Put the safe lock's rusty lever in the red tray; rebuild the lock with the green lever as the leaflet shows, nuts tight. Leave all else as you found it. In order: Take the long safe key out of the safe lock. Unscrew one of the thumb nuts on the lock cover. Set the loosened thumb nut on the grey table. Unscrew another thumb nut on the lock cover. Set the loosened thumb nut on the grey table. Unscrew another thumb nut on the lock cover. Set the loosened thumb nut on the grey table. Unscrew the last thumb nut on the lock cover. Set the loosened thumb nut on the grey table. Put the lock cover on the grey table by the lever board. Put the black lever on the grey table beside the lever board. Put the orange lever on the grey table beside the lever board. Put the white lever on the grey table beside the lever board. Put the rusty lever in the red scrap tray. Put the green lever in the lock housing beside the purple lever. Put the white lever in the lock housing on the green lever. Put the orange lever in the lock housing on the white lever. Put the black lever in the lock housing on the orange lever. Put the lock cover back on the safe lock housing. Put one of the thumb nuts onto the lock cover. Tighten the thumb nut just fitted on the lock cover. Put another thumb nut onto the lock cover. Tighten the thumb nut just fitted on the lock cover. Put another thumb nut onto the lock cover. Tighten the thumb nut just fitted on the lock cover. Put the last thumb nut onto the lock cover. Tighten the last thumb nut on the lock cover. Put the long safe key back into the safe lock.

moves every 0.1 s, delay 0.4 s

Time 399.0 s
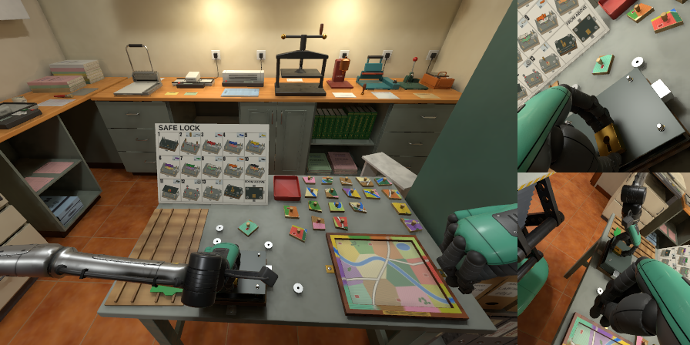C537 R573579289500600500400500508000t515559618i522544622m505540620r490542557l479542551e620574224 L483630318500600500497500400030t515477624i524432626m506432625r490459557l479459552e399560286 E506534

L500493500
L500493499
L500494500
L500493500
L500492500
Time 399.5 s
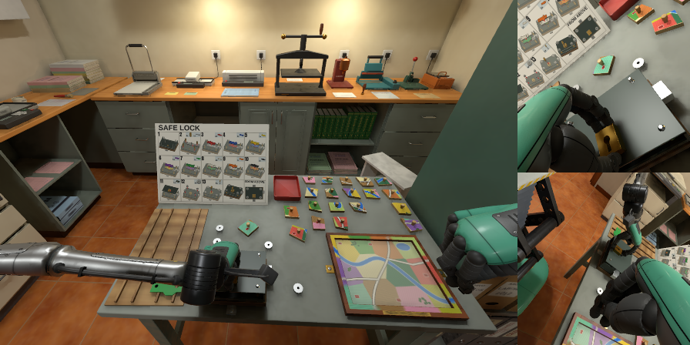C537 R573579289500600500400500508000t515559618i522544622m505540620r490542557l479542551e620574224 L483629318500600499497499400030t515476624i524432626m506431626r490457556l478458551e399560286 E506534

hold
L500497500501500500500
hold
hold
hold
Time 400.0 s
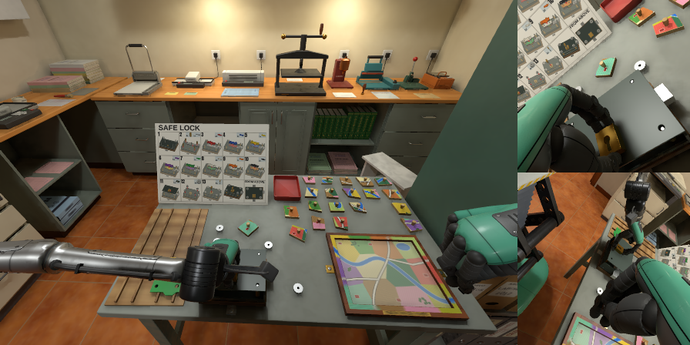C537 R573579289500600500400500508000t515559618i522544622m505540620r490542557l479542551e620574224 L483626318500600499497499400030t515476624i524432626m506431626r490457556l478458551e399559286 E506534

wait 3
L500492500
L500488500
L498487501
L494490503e495491499
L486493509e489489494
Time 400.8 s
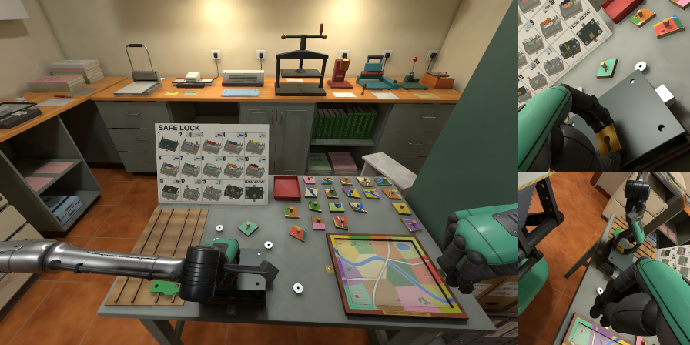C537 R573579289500600500400500508000t515559618i522544622m505540620r490542557l479542551e620574224 L483625318500600500497500400030t515476624i524432626m506431626r490457556l478458551e398559286 E506534

L478497515e484490487
L469498520500499500500e480489481
L464498522e479488479
L463497523501499500500e480488479
L464496525501499500500e484489480
